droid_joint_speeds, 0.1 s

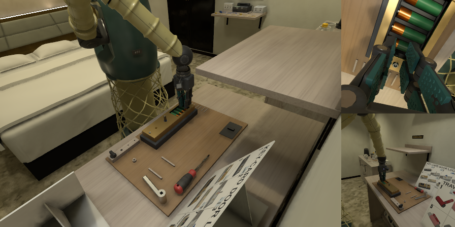R joints 130 3 42 112 -55 -41 134, 607 87 85, 0 0 -100, -87 -50 0, 18. Torso joints 604. Base. Camera 1304 -265 620, -74 29 -61, 42 90 -9

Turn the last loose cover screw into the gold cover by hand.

[-0.07, 0.07, 0.07, -0.02, -0.12, -0.09, -0.50, 0.81, 0.000, 0.000, 0.000, 0.00]
